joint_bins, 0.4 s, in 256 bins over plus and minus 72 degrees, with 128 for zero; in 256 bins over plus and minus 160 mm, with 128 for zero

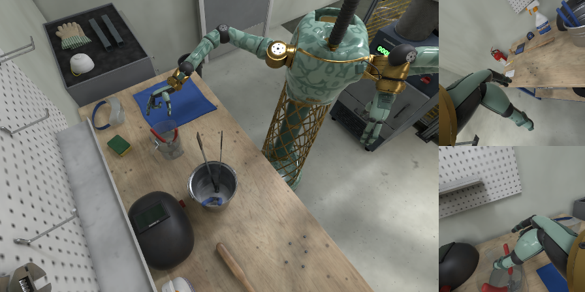R joints 69 111 95 86 69 9 -77, 369 -584 216, 86 16 -49, 19 -98 1, 47, tips 12 -1 105, 13 80 106, 5 36 59. L joints 143 36 79 108 102 84 -109, 375 95 339, 0 0 -100, -100 0 0, 81, tips 13 10 103, 18 -89 104, 3 -89 105. Torso joints 780. Camera 857 -204 906, -49 -15 -86, -24 97 -3

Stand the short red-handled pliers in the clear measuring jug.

153 140 123 121 199 146 44 158 128 128 128 128 128 128 128 128 130 128 128 128 128 128 128 128 255 128 128 128 128 128 128 128 128 128 128
